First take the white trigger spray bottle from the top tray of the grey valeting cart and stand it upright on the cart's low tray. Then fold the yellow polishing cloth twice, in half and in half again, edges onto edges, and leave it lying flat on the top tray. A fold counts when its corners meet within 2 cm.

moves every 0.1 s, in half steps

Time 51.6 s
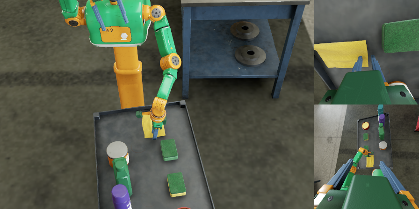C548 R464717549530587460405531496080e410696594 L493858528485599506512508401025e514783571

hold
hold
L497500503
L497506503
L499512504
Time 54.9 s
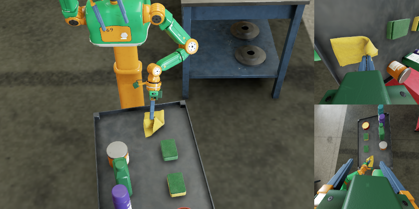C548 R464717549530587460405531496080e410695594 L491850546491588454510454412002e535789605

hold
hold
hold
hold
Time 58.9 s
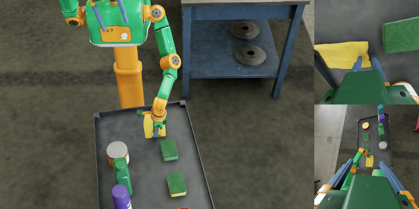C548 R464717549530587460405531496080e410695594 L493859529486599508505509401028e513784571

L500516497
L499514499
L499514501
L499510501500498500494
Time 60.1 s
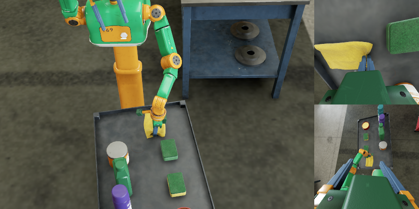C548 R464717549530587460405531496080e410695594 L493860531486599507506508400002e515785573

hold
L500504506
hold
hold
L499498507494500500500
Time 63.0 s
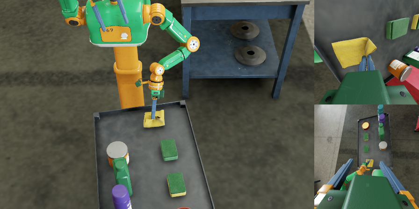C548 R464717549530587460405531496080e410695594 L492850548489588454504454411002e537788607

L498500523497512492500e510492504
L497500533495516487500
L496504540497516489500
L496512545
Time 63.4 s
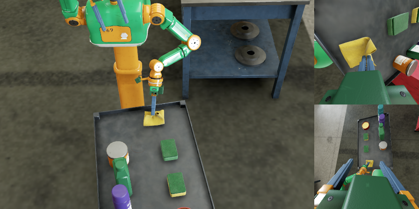C548 R464717549530587460405531496080e410696594 L492850554490588453492452413002e539786610

L496518545500498503500
L496522540503488508500
L497524533506482511500e487506534
L497520521510484510500e485508527
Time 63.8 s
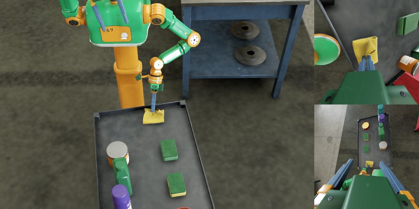C548 R464717549530587460405531496080e410696594 L492855562489588454500453412002e538786617

L499512513510490507500e491506513
L497504506e497502503
L497502503
hold
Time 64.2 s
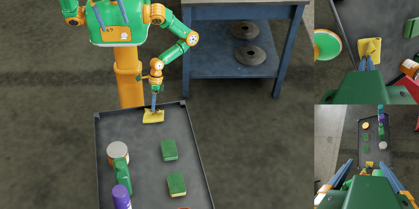C548 R464717549530587460405531496080e410695594 L492856564488590457505457410002e537787619

hold
L499498501500500500510
hold
Le496502507
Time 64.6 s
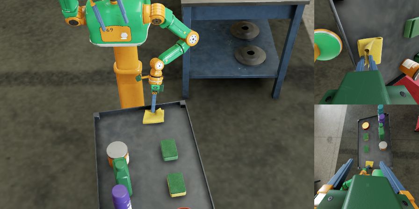C548 R464717549530587460405531496080e410695594 L492856564488590457505458410012e537787618

hold
L499496504499500499503
L499490507
L499480513500500500505e502494513
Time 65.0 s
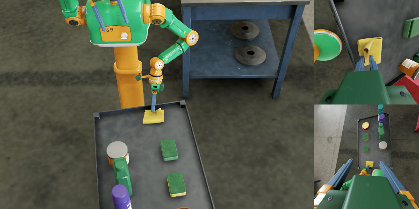C548 R464717549530587460405531496080e410695594 L492855564489589457505457410015e537787620

L499464513e507490510
L502458507506498500516
L510468495518498501500
L516482485528500502514
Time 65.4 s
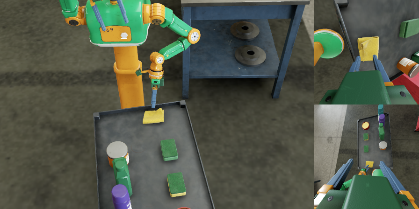C548 R464717549530587460405531496080e410695594 L493848565489592462506463407036e539785618

L520492481533502500500
L520496481534502502513
L520494481534500502500
L518494484531500502507
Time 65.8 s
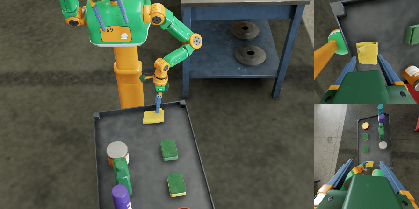C548 R464717548530587460405531496080e410695594 L498846560487598487506487401063e540785606

L512496490523500502500
L507496493516500501500
hold
hold
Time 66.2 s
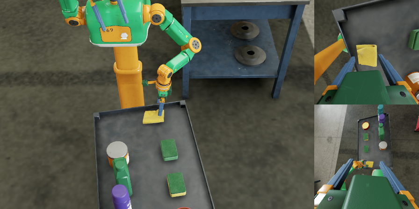C548 R464717549530587460405531496080e410695594 L500845558486599500506501400070e538785599

hold
hold
L504520501500500500475
L509538502500500500472
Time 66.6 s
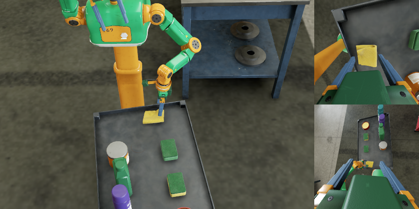C548 R464717549530587460405531496080e410695594 L500847558486599500506500400070e538786600

L507538504
L503532503
L501530501
L499528501
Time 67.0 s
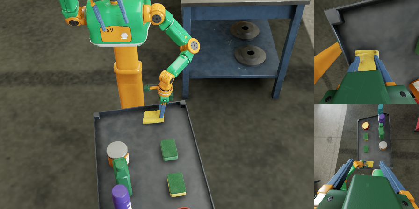C548 R464717549530587460405531496080e410695594 L501855558486599500506501400042e536787601

L499526501
L499522501
L497512503
L499500501
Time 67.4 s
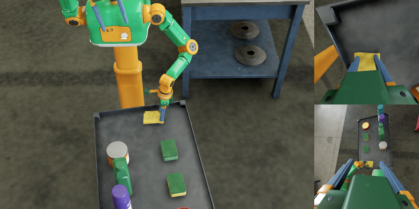C548 R464717549530587460405531496080e410695594 L501859558486599500506501400042e535789601

L499482501
L499464501
L499452501
L499446501e519480491
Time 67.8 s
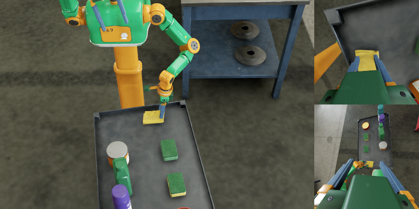C548 R464717549530587460405531496080e410695594 L501853558486599499506500400042e537787601

L499448501
L499458501
L497476503
hold
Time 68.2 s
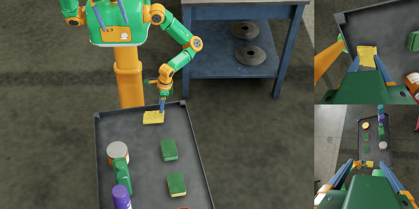C548 R464717549530587460405531496080e410695594 L501844558486599499506500400042e540784600

hold
hold
L513474504500500500511
L529448507500500500526
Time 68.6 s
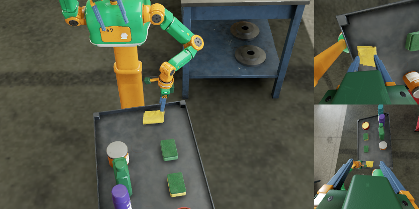C548 R464717549530587460405531496080e410695594 L503840558486599499506500400042e541783600

L539432511
L543426512500500500534
L536436511
L524454509
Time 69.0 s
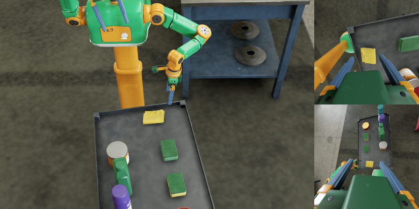C548 R464717549530587460405531496080e410695594 L512826560486599498506499400076e549771602

L513474504
hold
L499498501501500499500
hold
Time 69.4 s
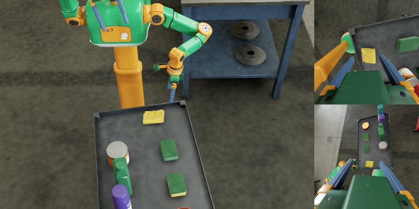C548 R464717549530587460405531496080e410695594 L513824560486599499506500400076e550769602

hold
hold
hold
L497500503
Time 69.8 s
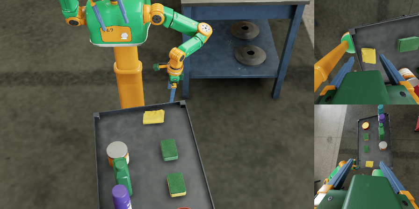C548 R464717549530587460405531496080e410695594 L513824560486599499506500400076e550769602

hold
hold
hold
hold
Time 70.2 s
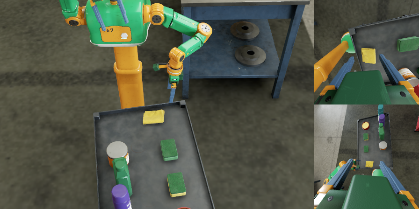C548 R464717549530587460405531496080e410695594 L513824560486599499506500400076e550769602

done
